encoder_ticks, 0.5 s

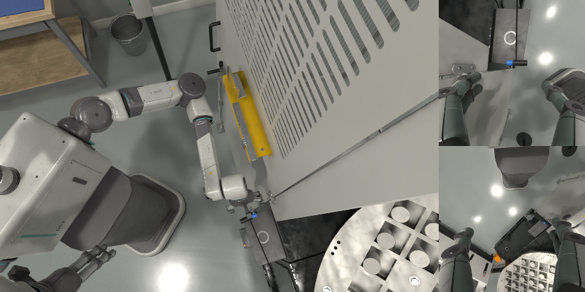R joints 141 32 -82 104 142 -108 -5, 328 -72 657, 0 0 -100, 0 100 0, 126, tips 0 -75 146, 12 74 147, -12 74 147. L joints 47 56 -60 113 54 -78 99, 561 287 160, 30 -5 -95, -64 -75 -16, 101, tips 0 59 145, 12 -58 147, -12 -58 146. Torso joints 390. Camera 519 156 1270, -15 26 -96, 87 49 -1
3653,2409,1113,3237,3665,821,1989,126,0,-75,146,12,74,147,-12,74,147,2580,2685,1362,3331,2659,1165,3180,101,0,59,145,12,-58,147,-12,-58,146,390

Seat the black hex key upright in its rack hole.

3654,2409,1114,3237,3666,820,1989,126,0,-75,146,12,74,147,-12,74,147,2539,2614,1343,3163,2705,1297,3125,101,0,59,145,12,-58,146,-12,-58,146,390
